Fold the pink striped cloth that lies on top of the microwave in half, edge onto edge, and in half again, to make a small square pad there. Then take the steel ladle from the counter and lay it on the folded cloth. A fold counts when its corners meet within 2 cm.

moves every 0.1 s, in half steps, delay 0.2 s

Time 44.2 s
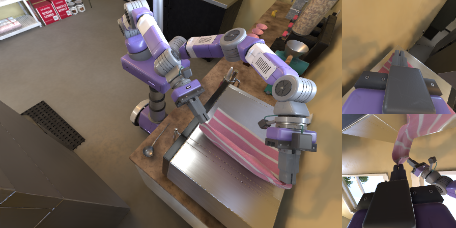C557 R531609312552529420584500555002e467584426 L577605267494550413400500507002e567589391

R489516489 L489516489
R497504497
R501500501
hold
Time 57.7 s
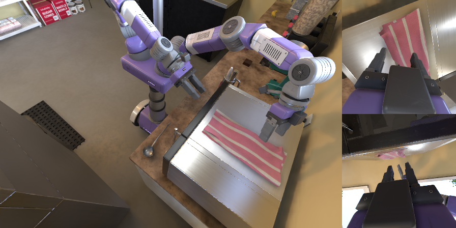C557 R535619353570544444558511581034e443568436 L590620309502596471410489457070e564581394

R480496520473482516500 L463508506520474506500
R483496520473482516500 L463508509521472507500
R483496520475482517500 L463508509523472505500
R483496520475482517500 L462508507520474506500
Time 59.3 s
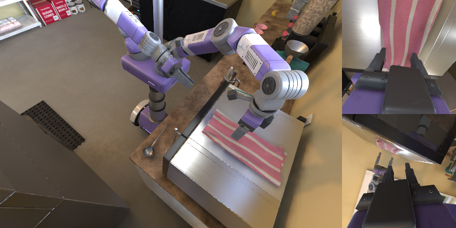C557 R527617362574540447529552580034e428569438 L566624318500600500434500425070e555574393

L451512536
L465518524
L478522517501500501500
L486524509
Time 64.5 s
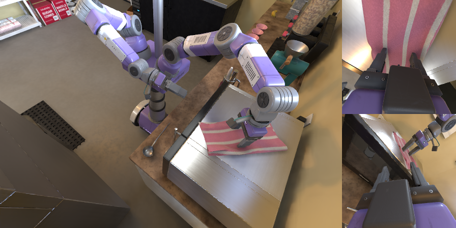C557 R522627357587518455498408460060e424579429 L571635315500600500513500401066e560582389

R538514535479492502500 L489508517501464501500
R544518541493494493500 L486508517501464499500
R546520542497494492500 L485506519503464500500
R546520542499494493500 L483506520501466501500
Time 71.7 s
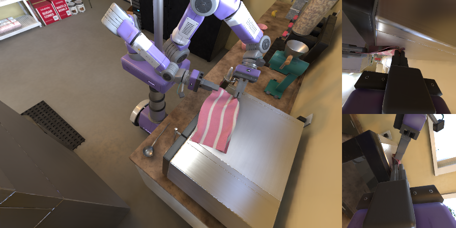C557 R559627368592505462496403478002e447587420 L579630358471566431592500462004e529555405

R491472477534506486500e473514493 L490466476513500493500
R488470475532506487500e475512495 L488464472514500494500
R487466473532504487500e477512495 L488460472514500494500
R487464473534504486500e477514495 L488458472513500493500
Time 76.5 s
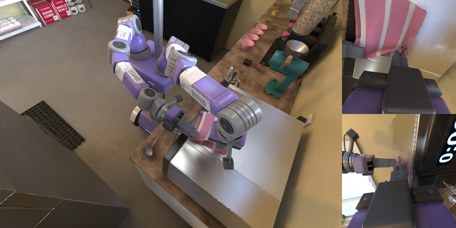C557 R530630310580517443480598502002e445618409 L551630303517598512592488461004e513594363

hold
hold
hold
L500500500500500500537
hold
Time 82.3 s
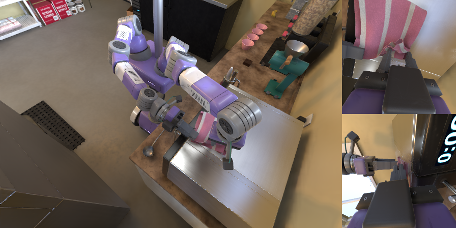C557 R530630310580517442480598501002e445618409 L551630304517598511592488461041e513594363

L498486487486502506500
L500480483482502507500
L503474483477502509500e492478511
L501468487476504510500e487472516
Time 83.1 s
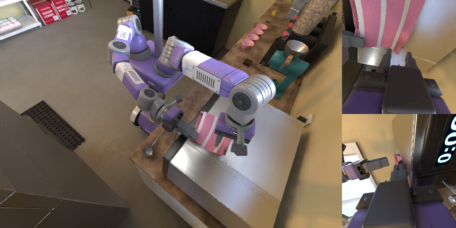C557 R530630311580517442480598501002e445618409 L552619300505598483592488462041e509584369

L503490506
hold
L500502500500500500500
hold
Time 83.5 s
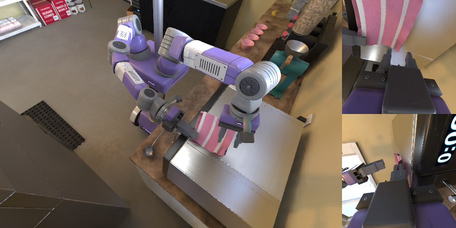C557 R530630310580517442480598501002e445618409 L552617301504598480592488462041e508581371

hold
R500496500500500500512
R500494500
R500494500 L500500500
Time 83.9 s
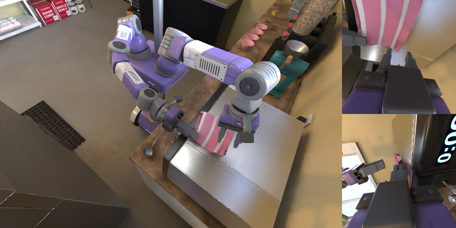C557 R530630310580517442480598501002e445618409 L552618301504598479592488462041e507581372

R500494500
R499496499501502501500
R497498494501504501500
R493500490500508500500
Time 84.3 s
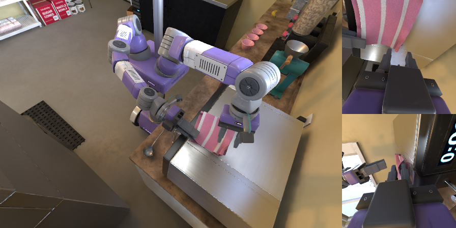C557 R530628310580518442480598502014e445617409 L552618301504598480592488462041e507581372

R484500485499512499500
R477500483500514500500
R472498486500512500500
R466494495500510500500
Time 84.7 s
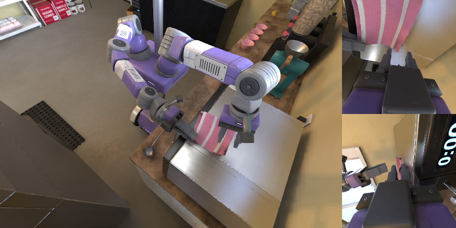C557 R527628307575517436480598503014e444615409 L552618301504598480592488462041e507581372

R462492507500506500500
R458488520
R456484530
R461480537
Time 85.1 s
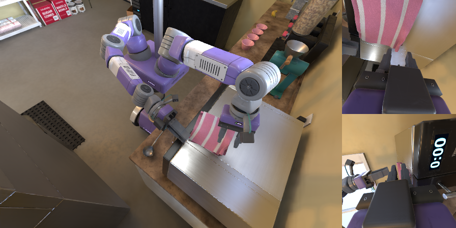C557 R518627309571517432480598504014e435611411 L552618301504598480592488462041e508581372

R469480537
R485488521
hold
R501502499
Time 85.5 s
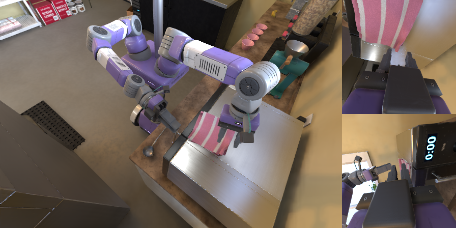C557 R511623316571517432480598504014e424605415 L552617301504598479592488462041e508581372

hold
R494500503500502500516 L499500499501500499466
R470498513501508501500 L496508493510500499500
R442496524503512500500 L496518487517498500500
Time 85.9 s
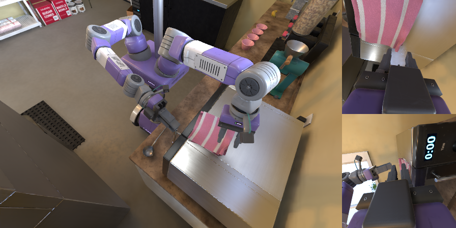C557 R510623316570517431480598505014e424605415 L552618301505598481592488461041e508581371

R421496535503516500500 L497524489514498500500
R411496539504520501500 L499528490
R406494542504522501500 L496534490
R404496543503522500500 L499538490
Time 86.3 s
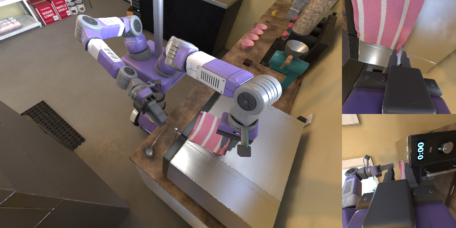C557 R492622324560520423481598510030e411596423 L551624298505599489592491461003e513587367

R404498543504522501500 L501536490
R406496542504522501500 L504530493
R404496543504522501500 L507524496
R404498543504522501500 L508520497
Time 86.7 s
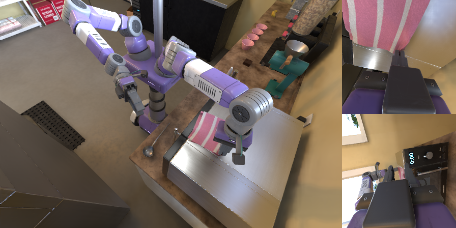C557 R471621333546522414482597515030e400586437 L552631296505599489592492461003e511589366

R404498543503522500500 L507516499
R404498543503520500500 L504512496
R406500545504520501500 L500506497
R406500545504522501500 L500500500
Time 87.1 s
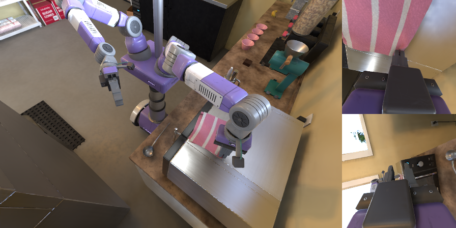C557 R452621342533524409484597520030e392579453 L553634296505599489592491461003e512591365

R406500545504522501500 L500486500
R404500546503522500500 L499470501
R404500546503522500500 L496452504
R410502543504520501500 L493442507
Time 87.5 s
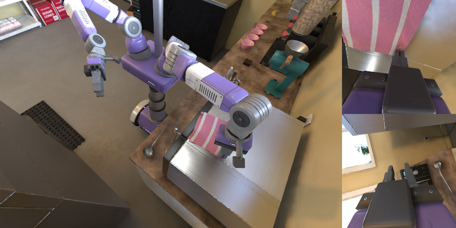C557 R428621354515527405488596526030e390573469 L553630296505599489592491461003e513590365

R446500526501512501500 L496462507
L499488501
R499500496500502500500
hold
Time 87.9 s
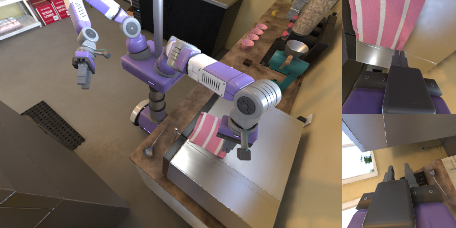C557 R418621359508528404490596528030e390571477 L552623297505599489592491461003e516587367

R501500501
L500500503
hold
R479500507501504501500 L487500507500500500539e470496504
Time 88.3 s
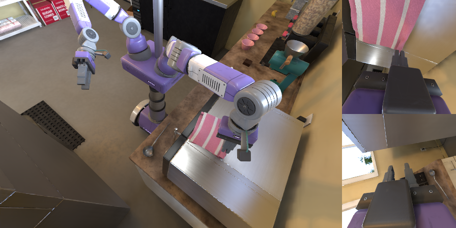C557 R418621359507528404490596528030e390570477 L552623297505599489592491461003e516587367

R442502527503512500500 L462500524500502497500e425480516
R413502546503520500500 L437498541497504494500e394466533
R401502552503522500500 L421496554499504493500e386464548
R403502550504522501500 L420498559500504492500e392470556
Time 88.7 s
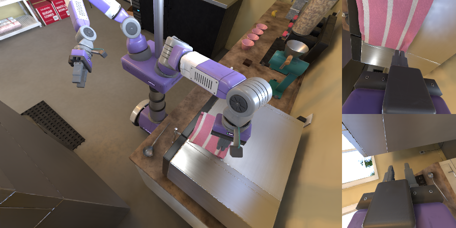C557 R404622366497530405493595530030e391568484 L542623304507599487591489460010e501583371

R406502547504522501500 L421500554500504492500e399478563
R407502546504522501500 L418500554500504492500e406488564
R407500546503522500500 L416498557500504492500e411496567
R417500542503518500500 L416498557499504493500e418502569
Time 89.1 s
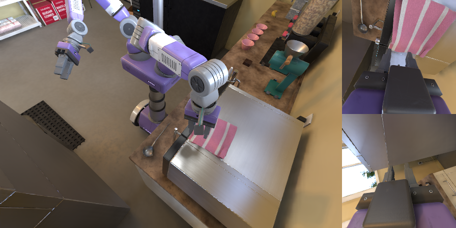C557 R386622375483533407497594534030e394566495 L526623314512598486589484457042e478578384

R432500534501516501500 L418498557499504493500e426506570
R458500523501510501500 L420500556501504493500e430510571
R482500510 L418500554501504493500e435516571
R494500503500502500500 L418506554500504492500
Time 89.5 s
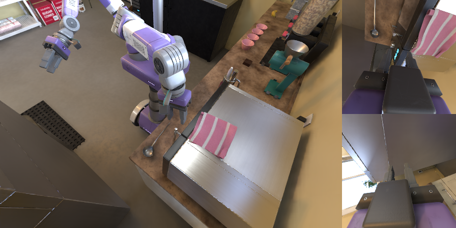C557 R371622383472534410500593536030e396565500 L505622329517597485586477454042e461579400

L418516554500504492500
L431536547499504493500
R501500499 L451566533500504494500
L470588519500504494500
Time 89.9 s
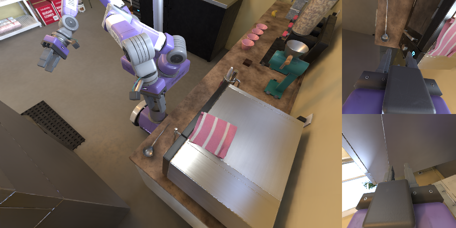C557 R370622383472534410501594535030e396565500 L489628340523596482583472452042e448585417

L487596507e469552514
L499600501500502497500
L503602500500502494500
L503600500500502494500
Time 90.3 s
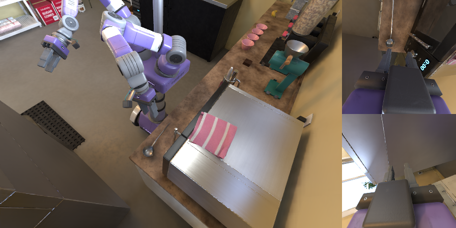C557 R370622383472534410501594535030e396565500 L486648341525595482581469451042e441596421

L501600499499504496500
L503598497e486550492
L506594497e489550486
L506584497e494540483
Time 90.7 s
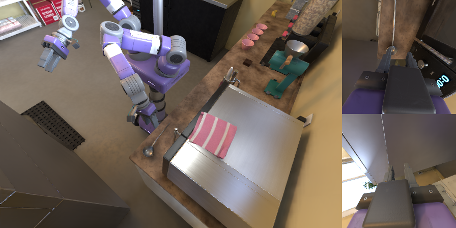C557 R370622383472534410501594535030e396565500 L487673341528594481579466449042e438607419

L504570496e496530487
L504554496e497526489
L503542497
L501528499
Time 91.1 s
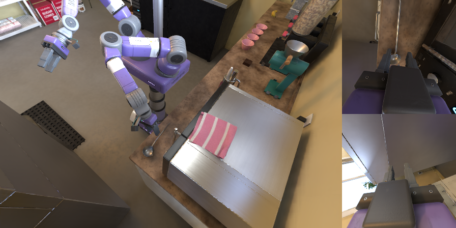C557 R370622383472534410501594535030e397565500 L488686340528594481579466449042e437615416

hold
hold
hold
hold
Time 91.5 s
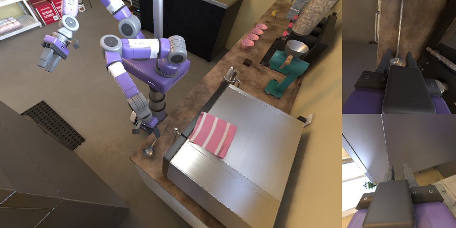C557 R370622383472534410501594535030e396565500 L488690340528594481579466449042e436616415

L507524493
L514546489500498500500
L514546489
L511538491500498500500
L508530494e503524486
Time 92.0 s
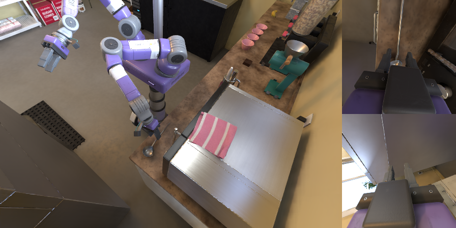C557 R370622383472534410501594535030e396565500 L490696339528594481580466450042e437620411

L507524496500498500500
L504520496
L504516496
L503508497
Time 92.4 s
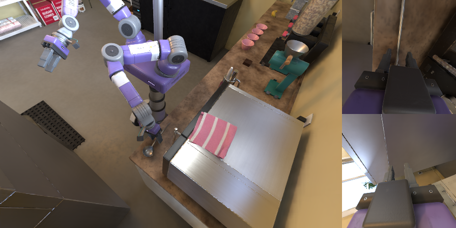C557 R370622383472534410501594535030e397565500 L492703337528594482580466451042e438624408

hold
hold
L500500500500500500460
L500500500500500500460
L500500500500500500460
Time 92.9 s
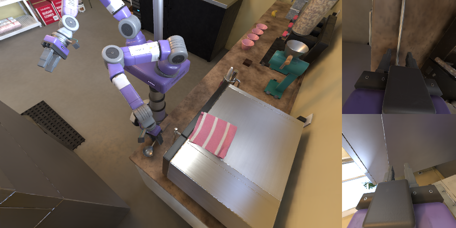C557 R370622383472534410501594535030e397565500 L492704337528594482580466451042e438624407

hold
L500500500500500500465
hold
hold
hold
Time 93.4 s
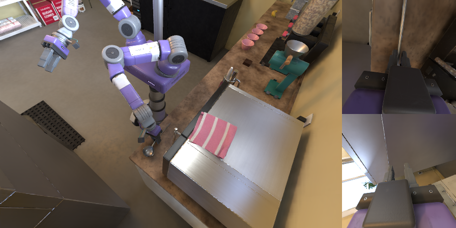C557 R370622383472534410501594535030e397565500 L492704337528594482580466451008e438624407

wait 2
L497480503
L496460504
L493442504e496470518
L494428506e497466520
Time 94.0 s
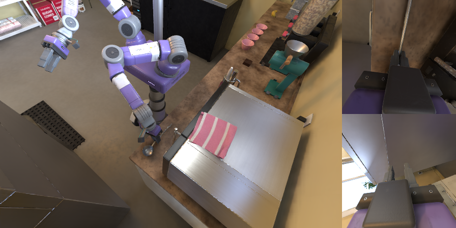C557 R370622383472534410501594535030e396565500 L492701337528594482580466451007e438621409

L493414504e500458520
L494406503500502500500e503452520
L499402501e506450517
L500400500500502500500e509452514
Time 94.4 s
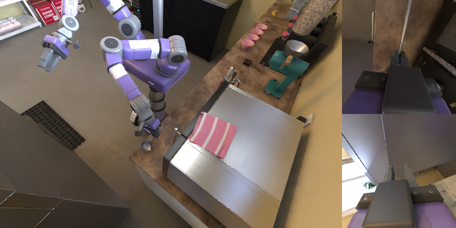C557 R370622383472534410501594535030e396565500 L490681338528594481580466450007e438612413

L500402500500504500500e510454513
L500402500500504500500e511456511
L499402499500504500500
L500402497
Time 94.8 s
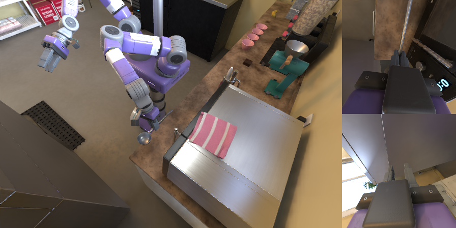C557 R370622383472534410500594535030e396565500 L490659338527594480579466448007e440602416

L501402499500502500500
L500402500500504500500
L500402500500504500500e520464500
L506402497500504500500
